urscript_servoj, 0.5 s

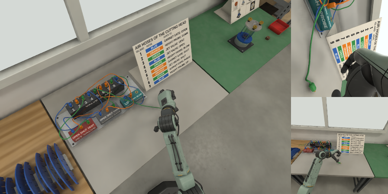R joints 9 14 109 -33 -72 -24, 647 -228 84, 2 -71 -70, 99 -7 9, 31, tips 22 21 131, 21 91 132, 8 52 89, -13 48 80. Torso joints 614. Base. Camera 384 187 948, 36 -30 -88, -52 -85 7
servoj([0.1562, 0.2488, 1.8958, -0.5674, -1.2513, -0.4116])
rq_move(186)
set_thumb([0.022, 0.021, 0.131])
set_index([0.021, 0.091, 0.132])
set_middle([0.008, 0.052, 0.089])
set_ring([-0.013, 0.048, 0.080])
set_torso([0.614])
set_base([0.000, 0.000, 0.0000])

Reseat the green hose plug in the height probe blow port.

servoj([0.1489, 0.1318, 1.8076, -0.7084, -1.0184, -0.3740])
rq_move(185)
set_index([0.021, 0.091, 0.133])
set_middle([0.008, 0.053, 0.089])
set_base([0.000, 0.000, 0.0001])
